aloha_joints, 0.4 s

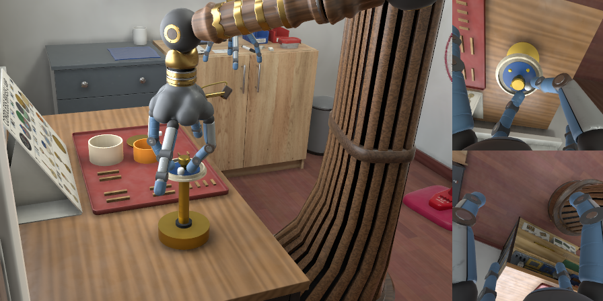R joints 105 105 -123 142 73 -57 -53, 297 -498 160, 0 0 -100, 0 100 0, 195, tips 0 -110 179, 109 0 179, 0 109 179, -109 0 179. L joints 87 95 -107 115 88 -72 11, 513 541 201, 0 0 -100, -96 29 0, 24, tips 0 22 179, 141 0 161, 0 -22 179, -141 0 161. Torso joints 422. Base. Camera 520 1507 681, -10 -90 -42, -100 9 4
[1.523, 1.665, -1.862, 2.009, 1.531, -1.264, 0.186, 0.13, 0.000, 0.022, 0.179, 0.141, 0.000, 0.161, 0.000, -0.022, 0.179, -0.141, 0.000, 0.161, 1.837, 1.840, -2.155, 2.472, 1.268, -1.002, -0.927, 1.00, 0.000, -0.110, 0.179, 0.109, 0.000, 0.179, 0.000, 0.109, 0.179, -0.109, 0.000, 0.179, 0.422, 0.000, 0.000, 0.000]

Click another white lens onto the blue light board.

[1.478, 1.701, -1.820, 2.099, 1.556, -1.287, 0.187, 0.13, 0.000, 0.021, 0.179, 0.146, 0.000, 0.157, 0.000, -0.022, 0.179, -0.145, 0.000, 0.158, 1.835, 1.840, -2.154, 2.471, 1.268, -1.003, -0.927, 1.00, 0.000, -0.110, 0.179, 0.109, 0.000, 0.179, 0.000, 0.109, 0.179, -0.109, 0.000, 0.179, 0.421, 0.000, 0.000, 0.000]
